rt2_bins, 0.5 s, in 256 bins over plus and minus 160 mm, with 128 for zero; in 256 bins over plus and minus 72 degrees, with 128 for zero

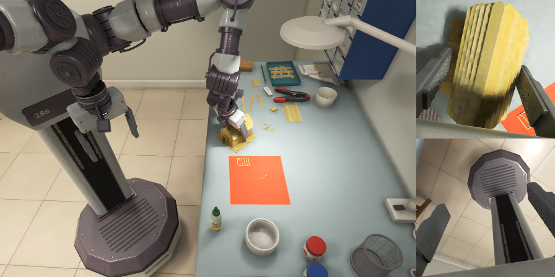R 305 45 268, 0 0 -100, 0 -100 0, 104. L 330 473 42, 1 38 -92, 100 -2 0, 81. Camera 798 -53 739, -53 43 -73, 66 75 -4

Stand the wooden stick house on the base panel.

0 128 128 128 128 128 128 0 128 128 128 128 128 128 105
